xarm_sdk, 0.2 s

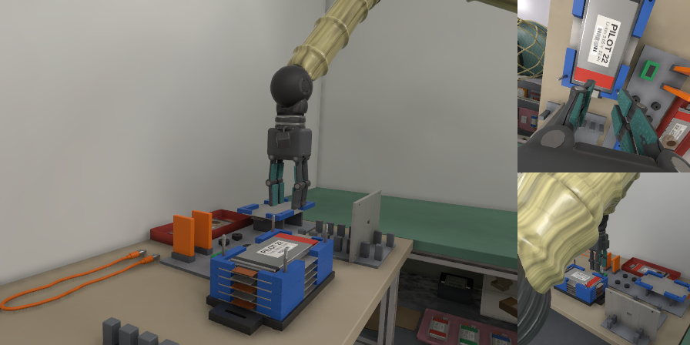R 732 -110 984, -1 -1 -100, 96 -27 -1, 40. Base. Camera 596 612 1130, 27 -96 -13, -96 -27 3
arm.set_servo_cartesian([732.2, -110.0, 984.4, -179.7, 0.4, 74.2])
arm.set_gripper_position(304)
base.move(0.0, 0.0, 0.0)

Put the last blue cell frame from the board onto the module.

arm.set_servo_cartesian([733.6, -163.4, 982.8, -179.6, 0.5, 74.2])
